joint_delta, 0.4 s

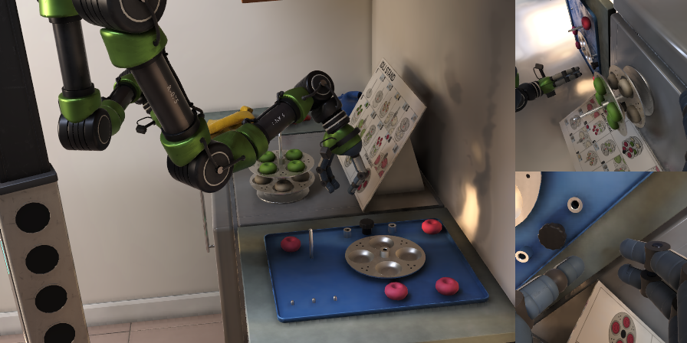R joints -19 15 90 -38 -93 -110, 565 -129 962, -1 0 -100, -54 84 1, 27, tips 0 -22 145, 12 23 146, -12 21 146. L joints 52 -9 107 34 -106 -136, 345 299 986, 18 -92 -35, 30 39 -87, 126, tips 0 75 145, 12 -74 147, -12 -74 147. Torso joints 747. Base. Camera -230 -1378 1704, 38 82 -42, 89 -45 -7

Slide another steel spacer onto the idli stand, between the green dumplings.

R546455487513583486493t500503499i500497500m500497499 L500500500500500500500 B500500500
